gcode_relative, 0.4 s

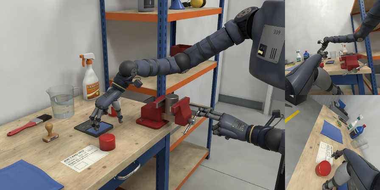R 676 -112 1000, -1 0 -100, 92 39 -1, 88, tips 14 -5 125, 24 98 126, 6 99 126, -10 40 66, -21 39 59. L 290 3 1006, 23 -77 -59, -73 27 -63, 96, tips 15 12 123, 21 -138 103, 4 -134 118, -9 -33 67, -20 -34 63. Camera 692 804 1458, -15 -92 -35, -99 17 -1

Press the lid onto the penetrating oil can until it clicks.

T1 G91 G1 X8.1 Y4.1 Z-32.8 A-0.1 B-0.1 C-3.6 S88.1
